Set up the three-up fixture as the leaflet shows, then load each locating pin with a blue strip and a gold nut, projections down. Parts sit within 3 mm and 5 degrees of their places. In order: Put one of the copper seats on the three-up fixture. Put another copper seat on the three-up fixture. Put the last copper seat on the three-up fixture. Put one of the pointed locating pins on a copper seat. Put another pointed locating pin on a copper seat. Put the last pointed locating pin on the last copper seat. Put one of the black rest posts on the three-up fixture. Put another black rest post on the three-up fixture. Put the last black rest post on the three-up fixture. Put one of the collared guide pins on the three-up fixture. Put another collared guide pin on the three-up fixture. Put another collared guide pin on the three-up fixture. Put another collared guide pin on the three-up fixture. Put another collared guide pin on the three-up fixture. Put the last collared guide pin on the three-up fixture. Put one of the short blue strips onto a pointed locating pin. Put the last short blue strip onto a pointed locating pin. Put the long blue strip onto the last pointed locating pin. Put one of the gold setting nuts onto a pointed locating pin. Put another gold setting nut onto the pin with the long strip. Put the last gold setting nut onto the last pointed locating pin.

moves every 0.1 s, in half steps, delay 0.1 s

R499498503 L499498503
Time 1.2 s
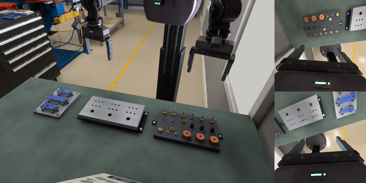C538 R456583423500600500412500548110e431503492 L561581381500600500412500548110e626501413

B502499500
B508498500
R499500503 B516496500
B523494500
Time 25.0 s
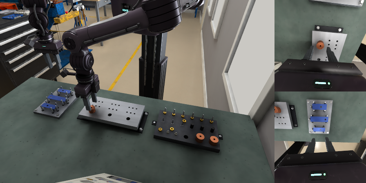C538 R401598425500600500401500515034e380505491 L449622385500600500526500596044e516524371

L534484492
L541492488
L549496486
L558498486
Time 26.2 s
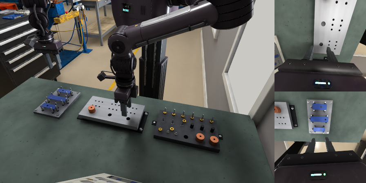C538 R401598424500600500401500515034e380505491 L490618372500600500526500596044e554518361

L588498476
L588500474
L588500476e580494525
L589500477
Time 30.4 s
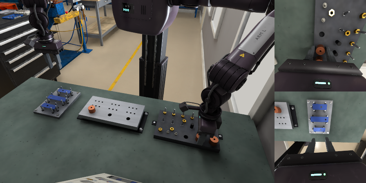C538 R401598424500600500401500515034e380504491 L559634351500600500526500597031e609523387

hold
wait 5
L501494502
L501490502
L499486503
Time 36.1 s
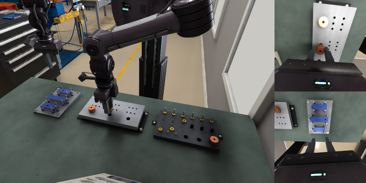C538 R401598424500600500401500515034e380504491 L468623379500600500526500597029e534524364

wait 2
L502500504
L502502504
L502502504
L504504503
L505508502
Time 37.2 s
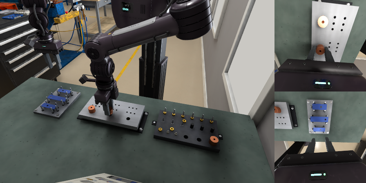C538 R401598424500600500401500515034e380504491 L468626380500600500526500596029e533526364

L503506501
L503506501
L503508501
L503508501
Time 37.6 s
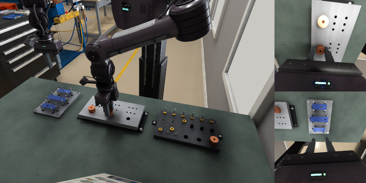C538 R401598424500600500401500515034e380504491 L468628380500600500526500596029e533527364

L504508503
L504508503
L505510502
L505514502
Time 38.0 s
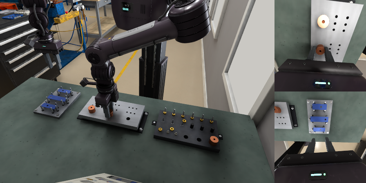C538 R401598425500600500401500515034e380504491 L468630380500600500526500597029e533528364

hold
hold
L505510502
L505504502
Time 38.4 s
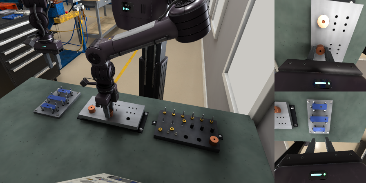C538 R401598425500600500401500515034e380504490 L468630380500600500526500597029e533528364

L505500502
L505496502
hold
hold
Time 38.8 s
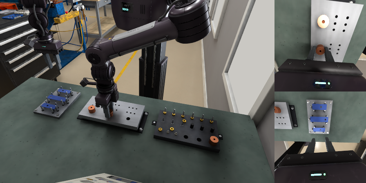C538 R401598424500600500401500515034e380504491 L468630380500600500526500597029e533528364

hold
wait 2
L505496502499500498515
hold
hold
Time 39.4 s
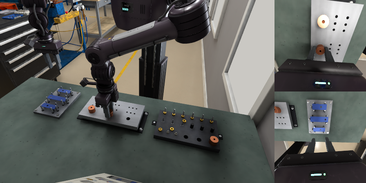C538 R401598424500600500401500515034e380504491 L468630380500600500526500597029e533528364

hold
hold
hold
L500500500
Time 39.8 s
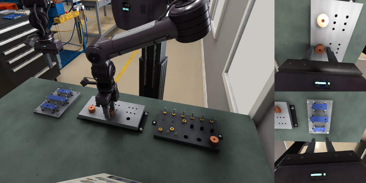C538 R401598425500600500401500515034e380504491 L469629380500600500526500597044e533528364

hold
hold
hold
L503494501
L503488501
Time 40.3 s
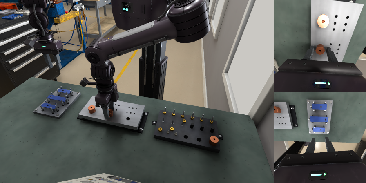C538 R401598424500600500401500515034e380504491 L468629380501600500526500597044e533528364

L503482501
L503478501
L506472499
L511468499
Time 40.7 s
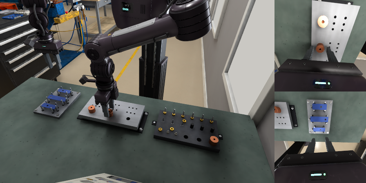C538 R401598424500600500401500515034e380504491 L468626380500600499526500597044e533526364

L519470497
L527476495
L535484489e530484494
L543490487
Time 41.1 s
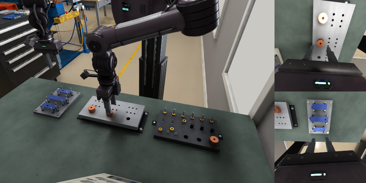C538 R401598424500600500401500515034e380504491 L472620379500600499526500597044e538523363

L551496486
L559500484
L566500485
L574500483
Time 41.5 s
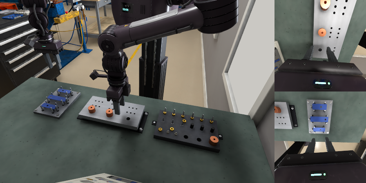C538 R401598424500600500401500515034e380504491 L482619375500600499526500597044e549521361

L580500477e576490504
L585498473
L588498474
L589500477
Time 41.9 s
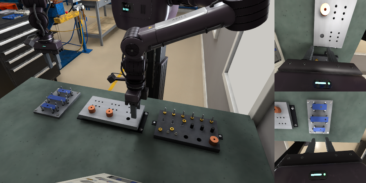C538 R401598424500600500401500515034e380504491 L499619370500600499526501597044e566519363

L589500477
L591500477500500500500e581492536
L590500475
L590498475
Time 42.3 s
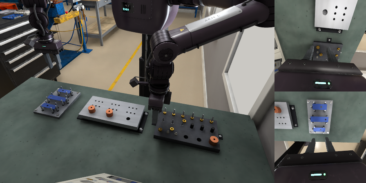C538 R401598424500600500401500515034e380504491 L519619364500600500526500597044e586518369

L589498473
L588498474
L586498475
L584498476
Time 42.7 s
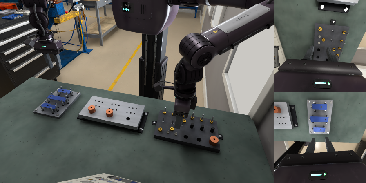C538 R401598424500600500401500515034e380504491 L539619358500600500526500596044e603519380

L578498477
L570498478
L562498480
L555500484
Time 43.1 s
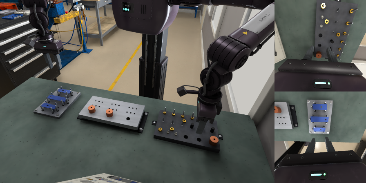C538 R401598424500600500401500515034e380504491 L557619352500600500526500596044e612521391

L548504489
L540508491
L529514492
L521522496
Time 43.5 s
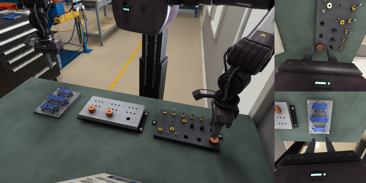C538 R401598424500600500401500515034e380504490 L567620348500600500526500597044e616521396

L513532500
L507536501
L503534501
L499528503
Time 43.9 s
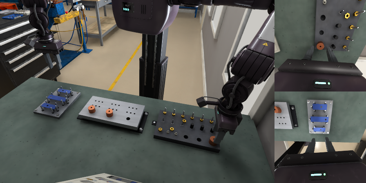C538 R401598424500600500401500515034e380504490 L571627347500600500526500597044e615522395

L500524504
L499520503
L499514503
L499508503
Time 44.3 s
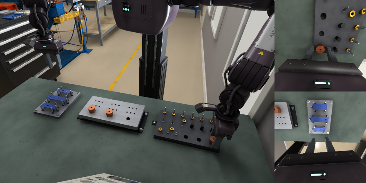C538 R401598424500600500401500515034e380504490 L571633347500600500526500597044e613522393

L501504502
hold
hold
hold
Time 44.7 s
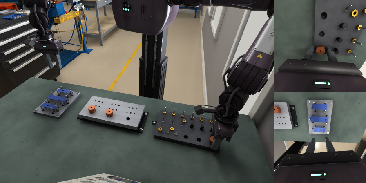C538 R401598424500600500401500515034e380504490 L571634347500600500526500597044e613522392

hold
L499498503
L497498504
hold
hold
L499498503
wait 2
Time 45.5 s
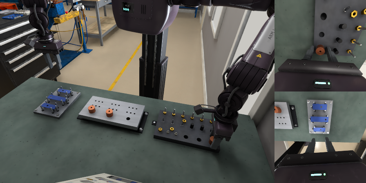C538 R401598424500600500401500515034e380504490 L571634347500600500526500597044e613522392

L501498502
L501498502500500500460
L501498502500500500460
L501498502500500500460
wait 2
L501498502500500500470
hold
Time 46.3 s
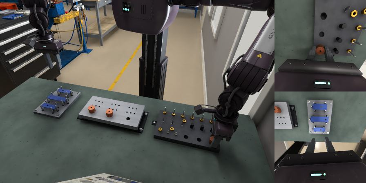C538 R401598424500600500401500515034e380504490 L571634347500600500526500597029e613522392

hold
L499498503
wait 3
L499494503
L499490503
L499484503
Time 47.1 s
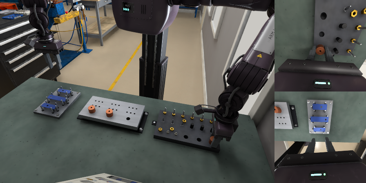C538 R401598424500600500401500515034e380504490 L571634347500600500526500597029e613522392

L499482503
L501480502
L501480502
L498480501
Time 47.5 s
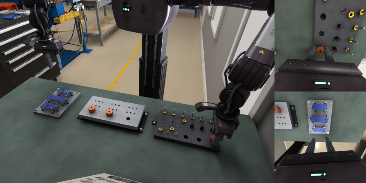C538 R401598424500600500401500515034e380504490 L571631348500600500526500597029e614522394

L496478502
L495472503
L496466504
L489464505
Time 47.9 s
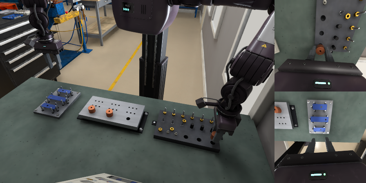C538 R401598424500600500401500515034e380504490 L570626347500600500526500597029e615522395

L481466507
L472474512
L466482513
L458490514
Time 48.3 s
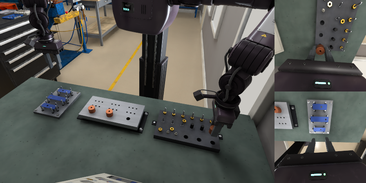C538 R401598424500600500401500515034e380504490 L566619349500600500526500597029e616521396

L450494516
L441496521
L434498524e470492459
L426500526
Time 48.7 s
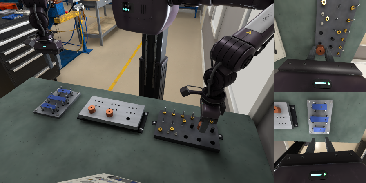C538 R401598424500600500401500515034e380504490 L555618352500600500526500597029e612521390

L420500527
Re502500495 L418500528e446496446
L416498529
L417496531
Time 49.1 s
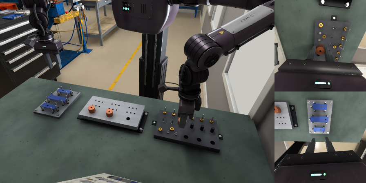C538 R401598424500600500401500515034e380503490 L538619358500600500526500597029e602520380

L416498533
L416498529
L418498528e421498459
L424496527
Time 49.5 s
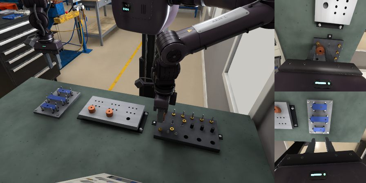C538 R401598424500600500401500515034e380503490 L519619364500600500526500597029e586521369

L430496526
L436500523
L440500519
L448500517
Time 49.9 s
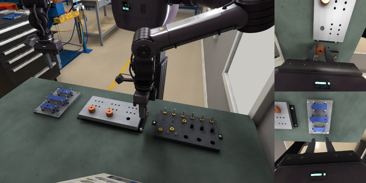C538 R401598424500600500401500515034e380503490 L502619370500600500526500597029e570521363

L454500516e451500491
L464504513
L471506510
L484512508
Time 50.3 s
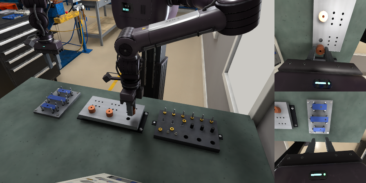C538 R401598424500600500401500515034e380504491 L492620373500600500526500597029e559522362

L494516505
L499514503
L501508502
L501504502
